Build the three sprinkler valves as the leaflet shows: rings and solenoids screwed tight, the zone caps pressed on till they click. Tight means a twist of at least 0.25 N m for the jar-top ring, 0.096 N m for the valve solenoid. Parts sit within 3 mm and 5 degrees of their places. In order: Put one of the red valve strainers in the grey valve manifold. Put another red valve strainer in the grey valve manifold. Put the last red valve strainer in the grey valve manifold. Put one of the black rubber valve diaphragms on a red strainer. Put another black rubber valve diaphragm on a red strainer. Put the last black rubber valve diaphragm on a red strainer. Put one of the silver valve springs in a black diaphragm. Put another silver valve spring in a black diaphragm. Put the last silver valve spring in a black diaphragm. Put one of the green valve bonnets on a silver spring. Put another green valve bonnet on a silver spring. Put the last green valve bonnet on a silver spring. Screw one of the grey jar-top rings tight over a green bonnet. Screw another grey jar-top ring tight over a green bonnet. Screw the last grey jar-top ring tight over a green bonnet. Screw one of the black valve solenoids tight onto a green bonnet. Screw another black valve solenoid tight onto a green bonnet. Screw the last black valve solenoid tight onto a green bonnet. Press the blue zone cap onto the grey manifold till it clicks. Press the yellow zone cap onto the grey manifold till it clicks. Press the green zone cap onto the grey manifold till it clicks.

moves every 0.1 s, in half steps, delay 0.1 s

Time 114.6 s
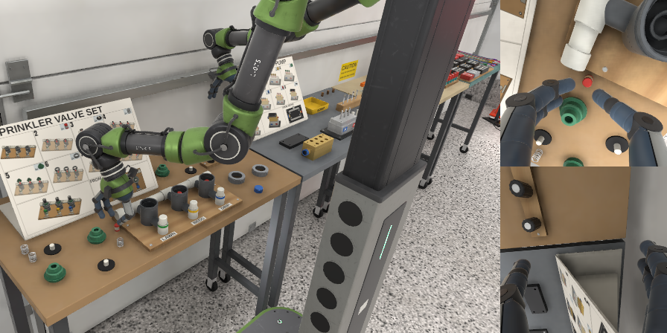C530 R491657639500600500427500568126t500425646i512574647m488574647e537571596 L425687483487598511589517459028t500519646i512482647m488467647e499608466

L499522502496500491500
L502524501496502491500
L503522499497502494500
L503518499497500494500
L503512499
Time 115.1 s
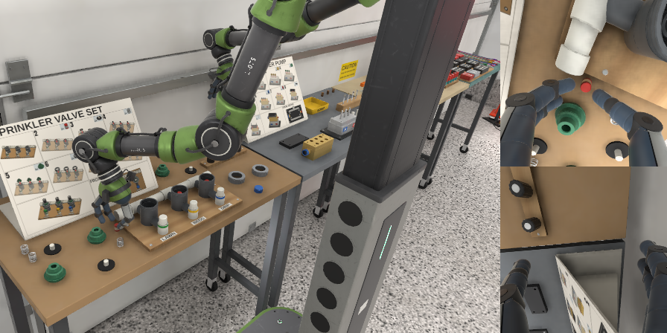C530 R491657639500600500427500568126t500425646i512574647m488574647e537571596 L425691483492599509590511458028t500519646i512482647m488467647e494607467

hold
L503502499500500500500
L503500499
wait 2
Lt500492500i500508500
hold
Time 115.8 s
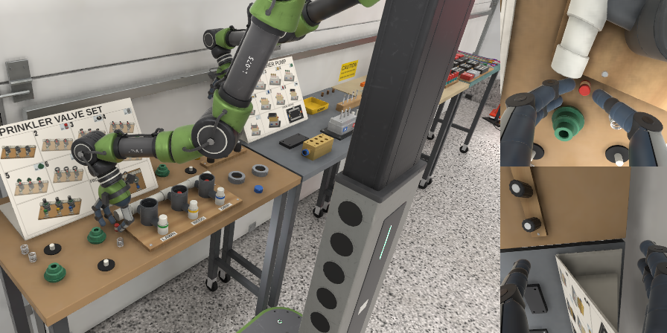C530 R491657639500600500427500568126t500425646i512574647m488574647e537571596 L425693483494599508590509458028t500519646i512482647m488467647e493607468

Li500507500
Lt500496500i500505499
Lt500495499i500507498
Lt500493498i500509497
Lt500492498i500512496
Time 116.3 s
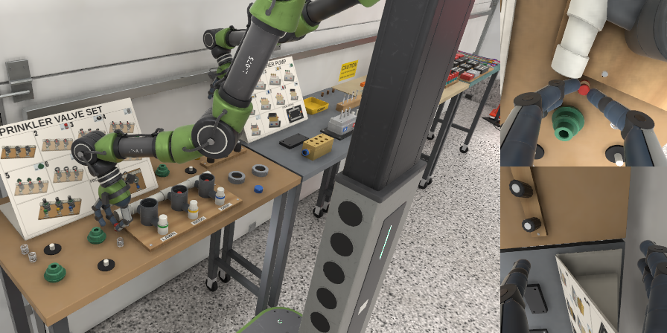C530 R491657639500600500427500568126t500425646i512574647m488574647e537571596 L425693483494599508590509458018t500512646i512487648m488467647e493607468

Lt500492497i500513495
Li500514494
Lt500492496
hold
hold
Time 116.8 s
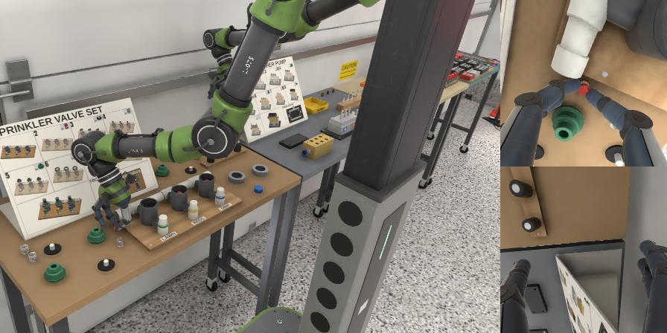C530 R491657639500600500427500568126t500425646i512574647m488574647e537571596 L425693483494599508590509458016t500511646i512488647m488467647e493607468

hold
L503496499
L503492499
L501490498
L501488498
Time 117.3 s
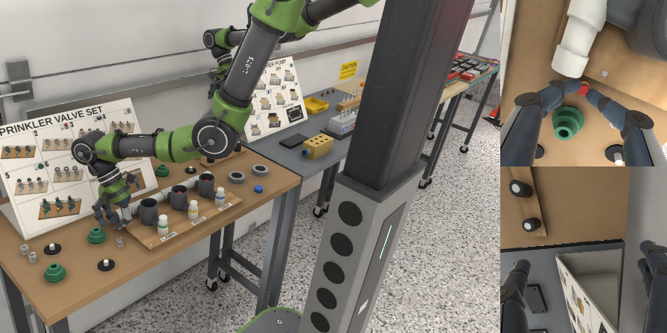C530 R491657639500600500427500568126t500425646i512574647m488574647e537571596 L425692483494599508590509458016t500511646i512488647m488467647e493607468

L501486498
L501488498
L501490498
hold
hold
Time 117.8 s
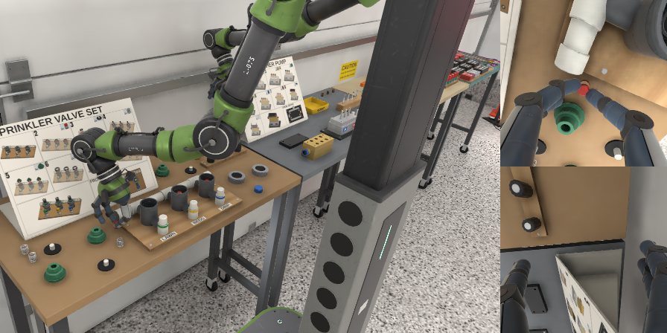C530 R491657639500600500427500568126t500425646i512574647m488574647e537571596 L425690483494599508590509458016t500511646i512488647m488467647e493607468

hold
L504490498503506506500
L503482495507510511500
L506474494511518518500
L506470494511522518500
L507470495510528515500
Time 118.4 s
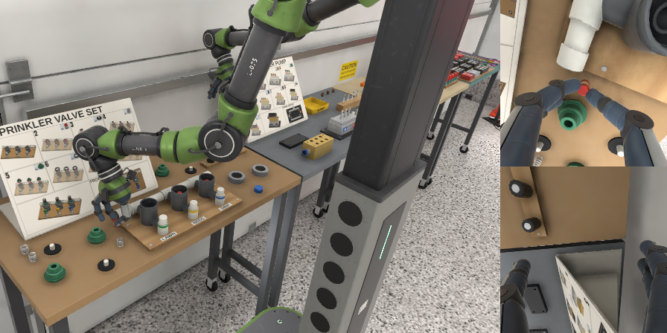C530 R491657639500600500427500568126t500425646i512574647m488574647e537571596 L425688483489599511587515454016t500511646i512488647m488467647e498608466

L505474499507534508500
L505480499504536505500
L504482500502538504500
L507482500502538504500
L507480500502538504500
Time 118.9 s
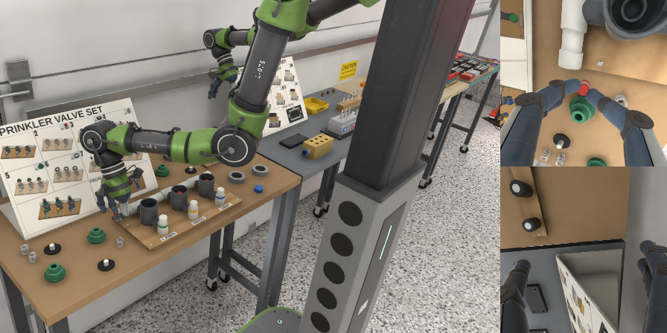C530 R491657639500600500427500568126t500425646i512574647m488574647e537570596 L426683482486597519574523436016t500511646i512488647m488467647e504609465

L507478500502538504500
L507478500502538504500
L508480502503538502500
L508482502502538501500
L509482505500538500500
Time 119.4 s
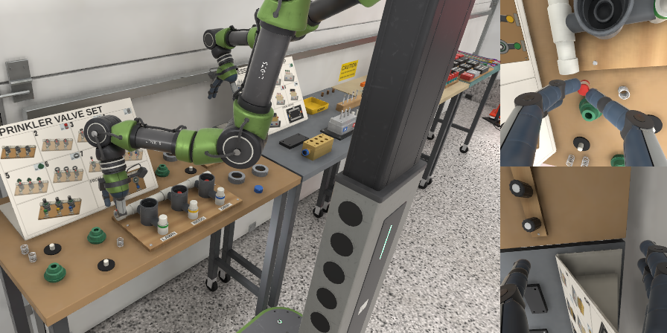C530 R491657639500600500427500568126t500425646i512574647m488574647e537571596 L427679483490596525553526419016t500511646i512488647m488467647e507610464

L510480506497538501500
L514480508496538500500
L517482507494538499500
L517482507494538499500
L517482507494538499500
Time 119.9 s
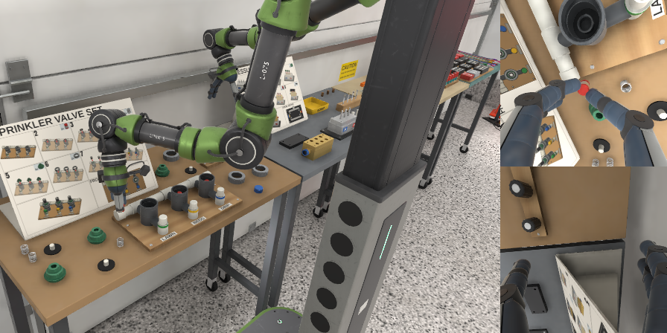C530 R491657639500600500427500568126t500425646i512574647m488574647e537570596 L429676484497597525530524408016t500511646i512488647m488467647e509610464

L517482507496538500500
L516482509496538500500
L523484513494538499500
L528486519491536499500
L539490525490536501500
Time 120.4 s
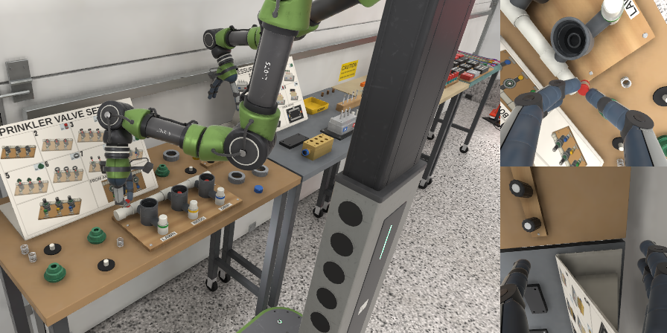C530 R491657639500600500427500568126t500425646i512574647m488574647e537570596 L432672486504598521504521402016t500511646i512488647m488467647e512610464

L545492530490536501500
L546496533490534501500
L546500533490530501500
L541510526493522500500
L531520518
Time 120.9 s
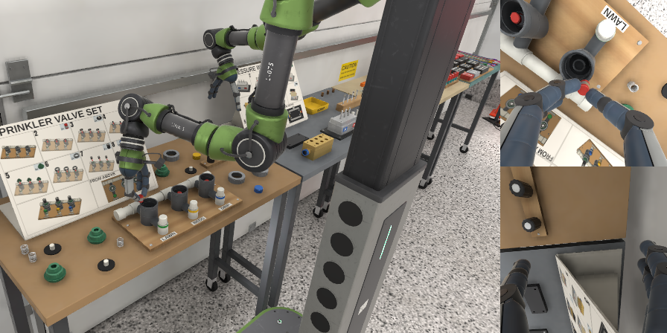C530 R491657639500600500427500568126t500425646i512574647m488574647e537570596 L441671492508599512480513403016t500511646i512488647m488467647e517610463

L520524509
L510520503
L504512500
hold
hold
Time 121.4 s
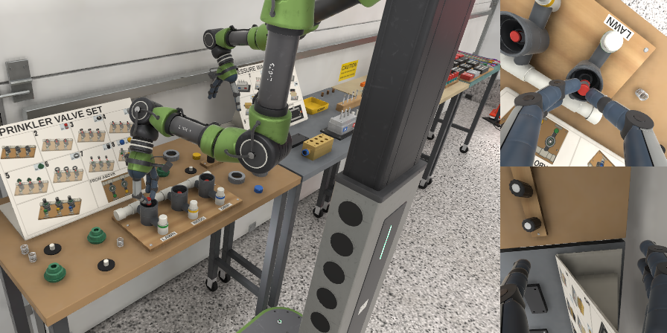C530 R491657639500600500427500568126t500425646i512574647m488574647e537570596 L444675494508599509474511404016t500511646i512488647m488467647e519610462

L501500498
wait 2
L503502499
L503506499
L503508499
L503506499
